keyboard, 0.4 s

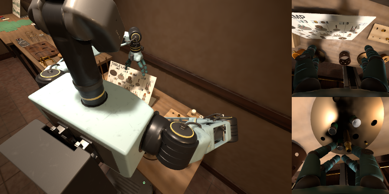R 17 803 352, -18 98 -7, 49 2 -87, 15, tips 19 -16 131, 19 15 131, -19 10 129, -19 -8 129. L -52 509 728, 0 100 0, 88 0 -48, 112, tips 19 66 131, 19 -66 131, -19 -66 131, -19 66 131. Base. Camera 857, 2 72 69, 100 -2 0

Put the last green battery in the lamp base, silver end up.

R> r2 z11 thumb 0 -1 0 index 0 3 0 middle 0 5 1 ring 0 -7 1
